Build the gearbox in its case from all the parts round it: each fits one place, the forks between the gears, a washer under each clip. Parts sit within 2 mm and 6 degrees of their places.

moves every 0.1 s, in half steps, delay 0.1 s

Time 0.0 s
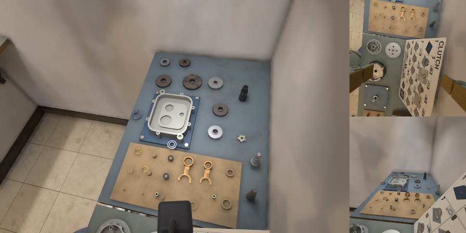C557 R498596239501600499597499475176e406435237

hold
R499502510
R497506521
R495510544
R493512568
R489514584
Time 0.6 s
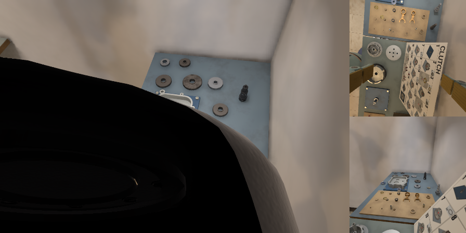C557 R497597246501600498597499475176e407435239

R487516590
R488516591
R491514597
R491514597
R490516593506500500494
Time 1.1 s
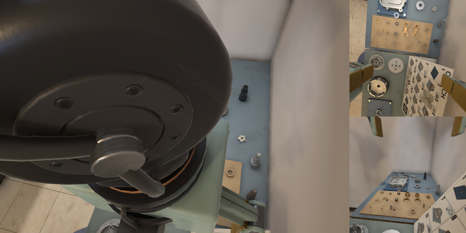C557 R495601270501600496597498475176e409436248

R492530581
R495552568506500502487
R500570557
R503580548506500500480
R501582544
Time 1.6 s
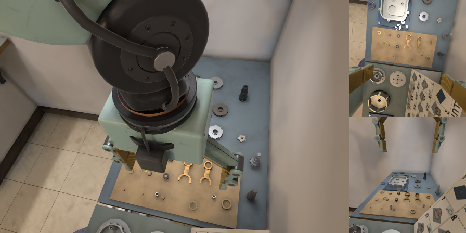C557 R493614290500600496597499475169e419441259

R503584545506500500488
R503586548
R500586548504500498493
R500584548
R501580547504498498497
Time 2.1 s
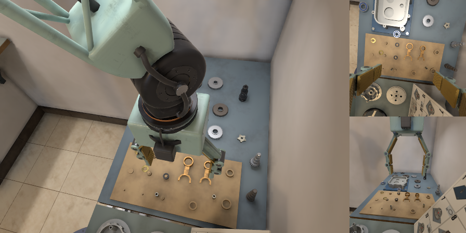C557 R494637302500600497597499475142e437451273

R502566537
R501546523
R499522510
R502508504
hold
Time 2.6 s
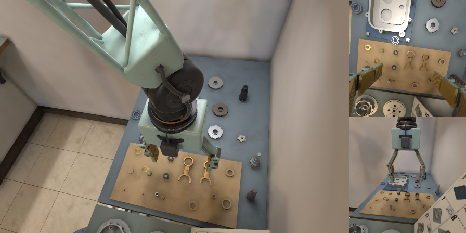C557 R494650310500600498597499476140e448460284

hold
R499500501500500500503
R497504513
R495508530500500500495
R491514556
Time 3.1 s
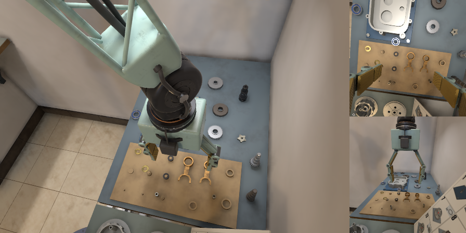C557 R494651311501600499597499476143e448460284

R483516576500500500487
R475518588
R471518590501500499495
R474518595503500500500
R479518599503500500496
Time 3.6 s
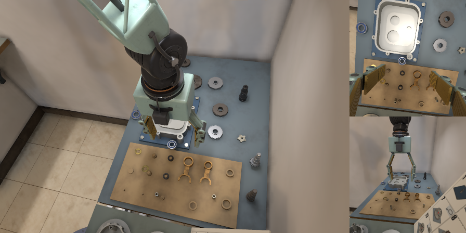C557 R489655330501600497597498475126e445465298

R481516593
R481512585504500501500
R487510563
R490506539
R493504517
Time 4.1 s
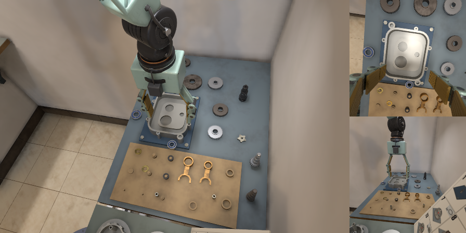C557 R483659354501600497597498475122e442471313

R498500506504500501503
R500500500503500500503
R501500499501500501503
R500500500501500501503
R500500500500500500496
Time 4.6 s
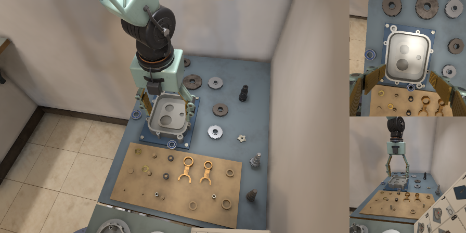C557 R483659355501600498597499475125e442471314

hold
R500500500
hold
hold
hold
R490502505500500500494
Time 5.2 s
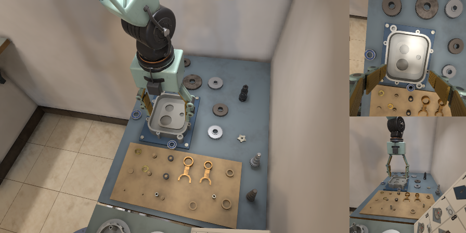C557 R483659355501600498597499475121e442471314

R475506510500500500479
R450510520
R431512527500500500474
R418512535
R417514536501500501480
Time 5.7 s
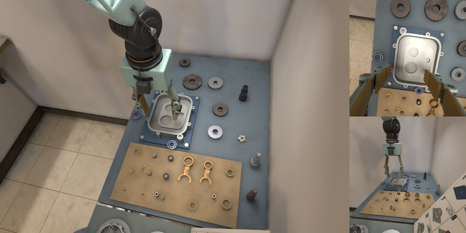C557 R473661359501600498597499475087e437471319

R418514535501500501500
R424510531501500501494
R442508520
R465506512
R486504506
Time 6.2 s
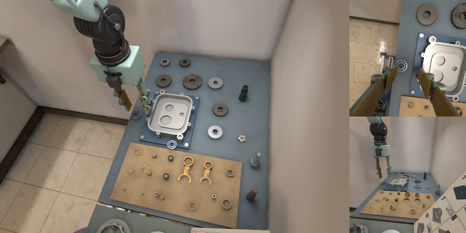C557 R453664367502600498597497475062e425471328

R496500502
hold
hold
R499506501499500501503
R497514503500500500495
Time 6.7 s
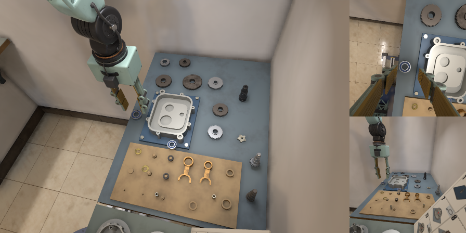C557 R451664368501600499597499475062e424472328

R495526506
R492534503500498500490
R490540505
R492538506
R495530503
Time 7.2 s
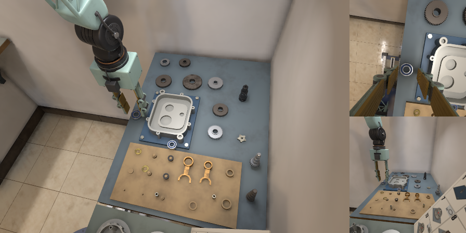C557 R449672369501600498597499476056e426477334

R500524500
R501516499
R501510499
hold
hold
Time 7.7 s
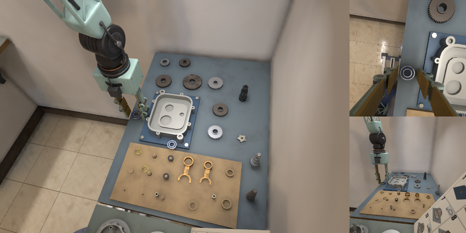C557 R449678370501600498597499476056e428481337

hold
R500500500500500500494
R500498500500500500491
hold
hold
hold
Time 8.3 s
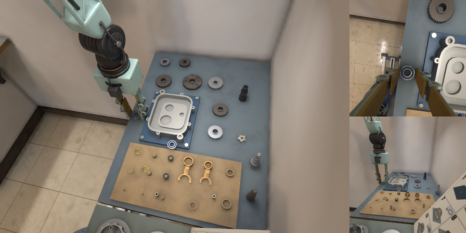C557 R449677370501600498597499476047e428481337

R500500500500500500483
hold
hold
hold
hold
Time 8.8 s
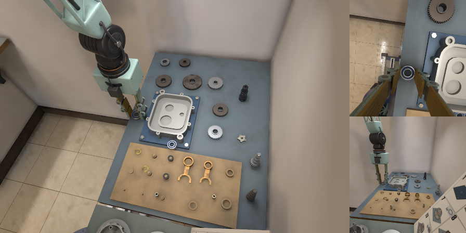C557 R449677370501600499597499476040e428481337

hold
R499490501
R500480503
R501464501
R504454498
R514448494
R529452488
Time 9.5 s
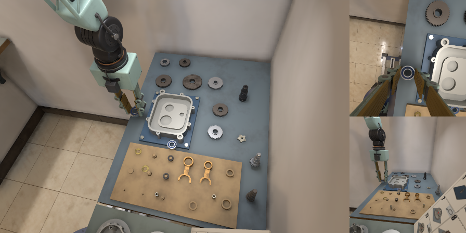C557 R449672370501600499597498476040e425476333

R550464480
R566476473
R580490470
R583498467
R578508470
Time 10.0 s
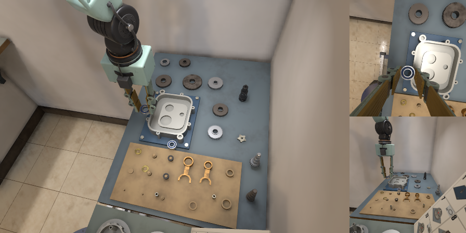C557 R463662364500600499597500476040e432471322

R565512475
R545518486
R525522493
R510522498
R501518499
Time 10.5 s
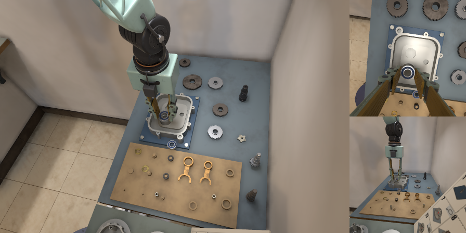C557 R478665359499600499597500476040e443475320

R499512499
R500510500
hold
hold
R500500500
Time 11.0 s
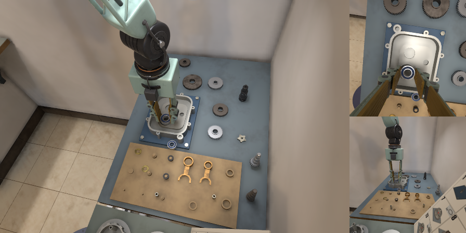C557 R479669358501600498597499476040e444477321

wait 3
R497502500
R496504502
R496504502
R496502502
R497502500
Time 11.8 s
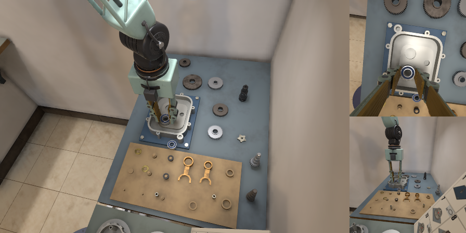C557 R478670359501600498597499476040e444478322

hold
hold
hold
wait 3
R501500499
R503500500
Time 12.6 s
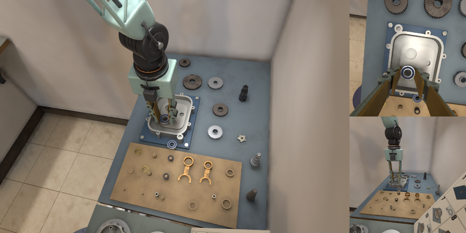C557 R478670359501600498597499476040e444478322

hold
R501500501
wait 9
R500502500
hold
R500502500
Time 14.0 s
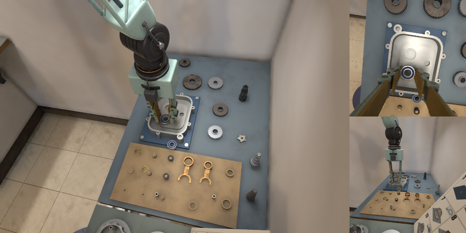C557 R478670359501600498597499476040e444478322

R500502500
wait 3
R500500500
hold
hold
R501500499
R501502499
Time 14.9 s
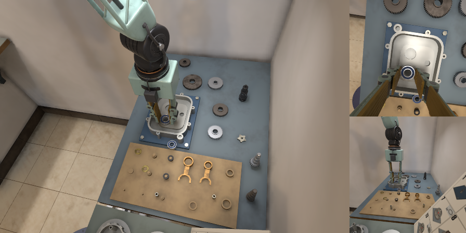C557 R478671359501600498597499476040e444479323

R500504500
R500506500
R500508500
R500510500
R500512500
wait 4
R500514500
hold
R500518500
R500520500
R500524500
R500526500
hold
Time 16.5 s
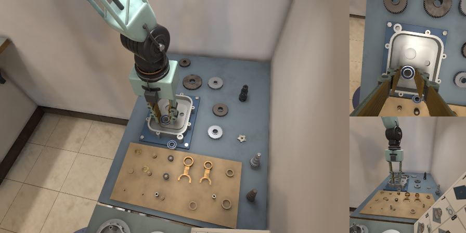C557 R478671358501600499597499476040e445479323

R500528500
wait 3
R500520500
R500514500
R500506500
R500502500
R500500500
R500500500500502500515
R500500500500500500510
R500500500500500500500
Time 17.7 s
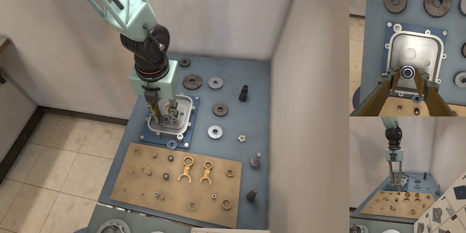C557 R478671358501600499597499475042e444479323

hold
hold
R500496500
R500492500
R500486500
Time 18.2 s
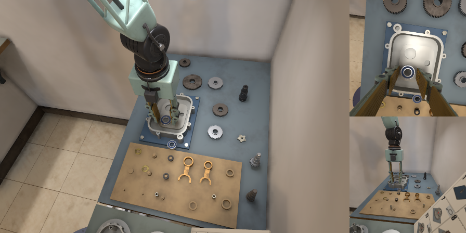C557 R478671358501600499597499475050e444478322

R499486501
R499492499500500500505
R500498500
hold
R500500500500500500497
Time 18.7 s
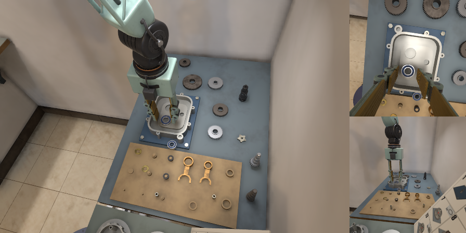C557 R478668358501600499597499475055e443477321

hold
hold
hold
hold
R500500500500500500482
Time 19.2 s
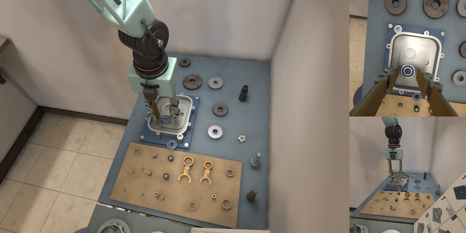C557 R478668358501600499597499475052e443477321

R500502500
hold
hold
R500500500500500500484
hold
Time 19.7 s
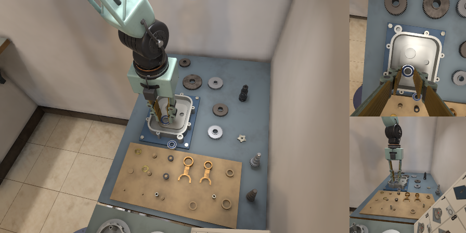C557 R478668358501600499597499475029e443477321

hold
hold
R500502500
R500504500
R500508500
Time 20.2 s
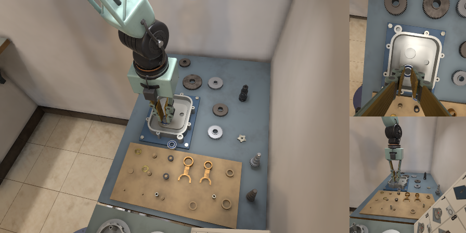C557 R478668358501600499597499475018e443477321

R499510499
R499510499
R499508499
R500510500
R501514499
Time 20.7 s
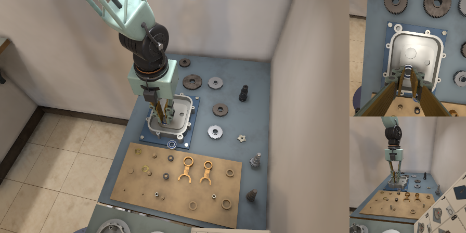C557 R478670358501600499597499475018e444478322

R501518499
R501520499
R503522500
hold
hold
hold
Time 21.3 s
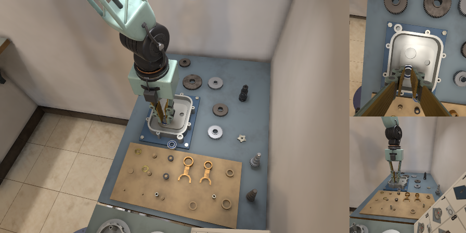C557 R478670358501600499597499475018e444478322

R503514500500500500505
R503504500500500500507
R503486497
R501470490499504499507
R505464473500510500500
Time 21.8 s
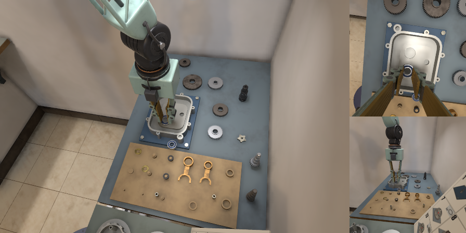C557 R479668358500600499597499475031e444477321

R510472455500516500507
R515484438500520500500
R516494428500522500504
R519502431500522500500
R515508441497518500500
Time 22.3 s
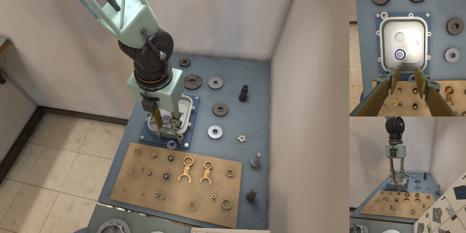C557 R482663343500600500591499459044e445471311

R510516455497514500500
R507522471497510500500
R502526486
R500528497497500500505
R500522503499500499500
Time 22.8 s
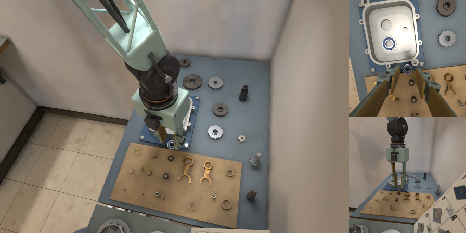C557 R484668334500600499587500450044e451472307

R500514503
R499506501
R500502500500500500496
hold
hold
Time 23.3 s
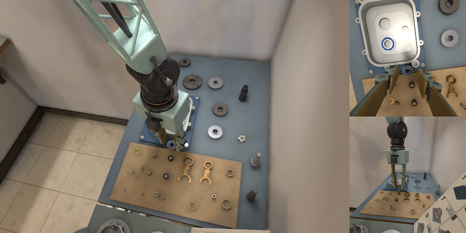C557 R484671335500600499587499450049e452475309

R500500500500500500507
hold
hold
R500502500
R499504499
R499508499
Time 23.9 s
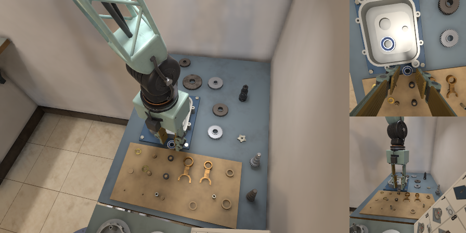C557 R484671335500600499587499450046e452475309

R499510499
R499512499
R499510499
R500508500
R500506500
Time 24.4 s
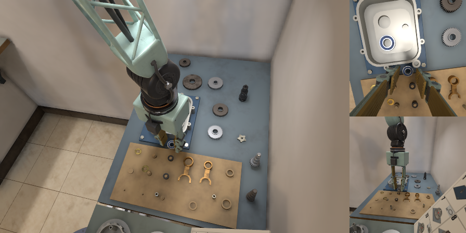C557 R483673334500600499587499450046e454477310

R500504500
hold
hold
R500500500500500500475
hold
hold
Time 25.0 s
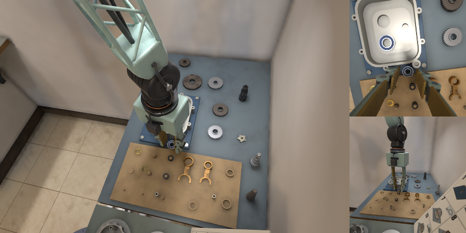C557 R483674334500600499587499450046e454477311

hold
hold
hold
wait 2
R500492500
R499480499
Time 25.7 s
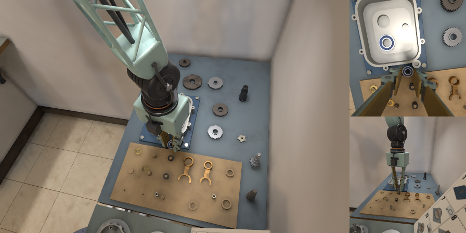C557 R483674334500600499587499450030e454477311

R499464499
R499454504
R497454521
R497464543
R497476564
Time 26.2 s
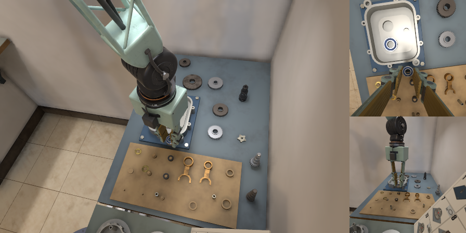C557 R483665336501600499587499450030e448471307

R496486577
R496498585
R498504587
R498508584
R497512575
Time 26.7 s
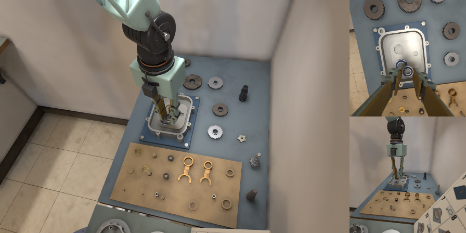C557 R482662356500600497587498450030e443473317

R495516560
R495516541
R497516521
R498516509
R499514501
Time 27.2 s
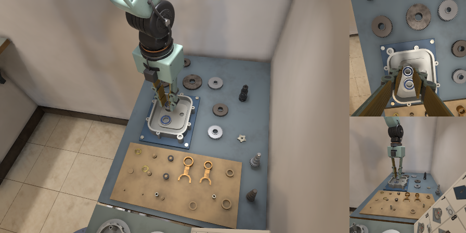C557 R481666370500600497587499450030e442479326

R499514499
R500512497
hold
R500502500
hold
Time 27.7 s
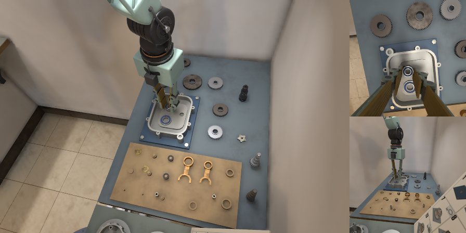C557 R481669370500600499587499450030e443481327

hold
hold
R501502501
hold
R500502503
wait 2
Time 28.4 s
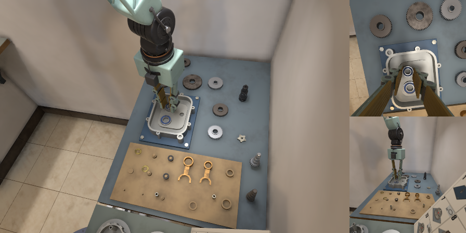C557 R481669371500600499587499450030e443482327

hold
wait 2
R501502499
hold
R500504500
R500506500
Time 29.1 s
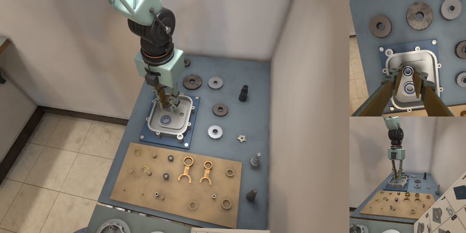C557 R481670371500600499587499450030e443482327

R500508500
R500508500
hold
R500502500
hold
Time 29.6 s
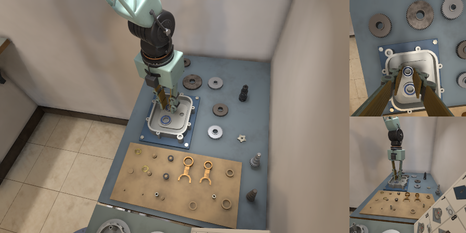C557 R481671371500600499587499450030e444483328

hold
hold
R501500499500500500514
R500500500500500500512
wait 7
R500498500500500500503
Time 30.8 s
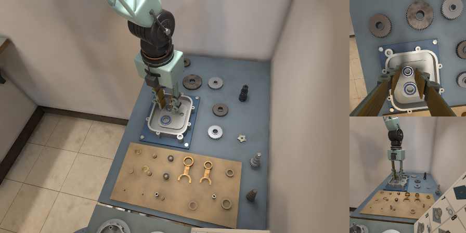C557 R481671371500600499587499450042e444483328

R500490500
R500480500500500500510
R499468499
R499460499500500500504
R500464500
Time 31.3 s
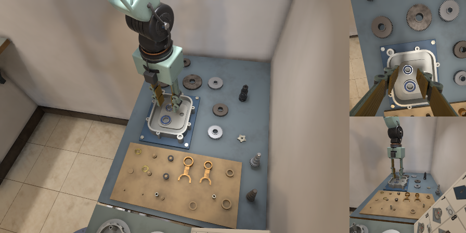C557 R481666371501600499587499450056e442480326

R500474500
R500488500
hold
hold
hold
R504498493500504500505
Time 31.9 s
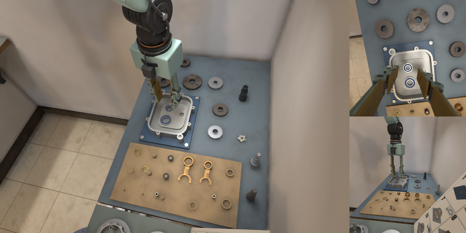C557 R481661371500600499587499450056e440476323

R513496482500510500506
R524494467500518500500
R531490456500526500510
R537488450500530500500
R538488445500532500505
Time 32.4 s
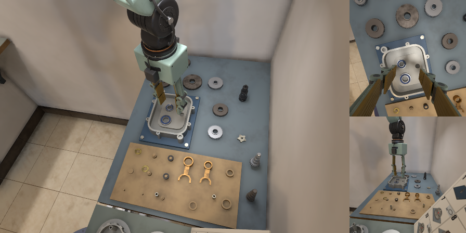C557 R485660364500600499579499439066e442474319

R538490445499532501500
R538490445497532500505
R538492445499534499500
R534492444499534499505
R538492443499532499500
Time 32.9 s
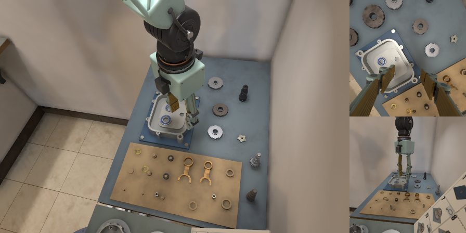C557 R495657349499600499557500418076e448472308

R539492444497532500503
R539494438497532500500
R537496434499532499500
R536496433497532497500
R537496431496534499504
